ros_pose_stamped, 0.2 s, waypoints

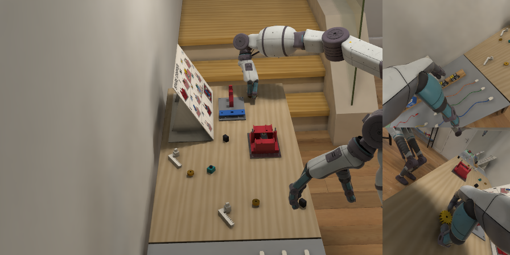R 710 -714 6, 0 0 -100, -6 100 0, 30, tips 24 23 134, 24 93 136, 8 54 93. L 614 432 350, 0 0 -100, -100 0 0, 119, tips 21 14 152, 30 -130 154, 6 -130 154. Base. Camera 872 1468 1257, 5 -84 -54, -100 -2 -7
right_pose: {position: {x: 0.7095, y: -0.7143, z: 0.0063}, orientation: {x: -0.030, y: 1.000, z: -0.001, w: 0.001}}
right_gripper: {position: 0.0297}
right_thumb: {thumb_x: 0.0241, thumb_y: 0.0235, thumb_z: 0.1342}
right_index: {index_x: 0.0245, index_y: 0.0927, index_z: 0.1361}
right_middle: {middle_x: 0.0082, middle_y: 0.0544, middle_z: 0.0930}
left_pose: {position: {x: 0.6139, y: 0.4319, z: 0.3496}, orientation: {x: 0.707, y: -0.707, z: 0.000, w: 0.000}}
left_gripper: {position: 0.1190}
left_thumb: {thumb_x: 0.0214, thumb_y: 0.0135, thumb_z: 0.1519}
left_index: {index_x: 0.0299, index_y: -0.1296, index_z: 0.1536}
left_middle: {middle_x: 0.0058, middle_y: -0.1301, middle_z: 0.1545}
base: {forward: 0.0000, left: 0.0000, turn_left: 0.000}

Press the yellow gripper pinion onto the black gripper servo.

right_pose: {position: {x: 0.7086, y: -0.7140, z: 0.0026}, orientation: {x: -0.030, y: 1.000, z: -0.001, w: 0.001}}
right_gripper: {position: 0.0274}
right_thumb: {thumb_x: 0.0241, thumb_y: 0.0260, thumb_z: 0.1332}
right_index: {index_x: 0.0245, index_y: 0.0902, index_z: 0.1351}
right_middle: {middle_x: 0.0082, middle_y: 0.0550, middle_z: 0.0926}
left_pose: {position: {x: 0.6138, y: 0.4320, z: 0.3496}, orientation: {x: 0.707, y: -0.707, z: 0.000, w: 0.000}}
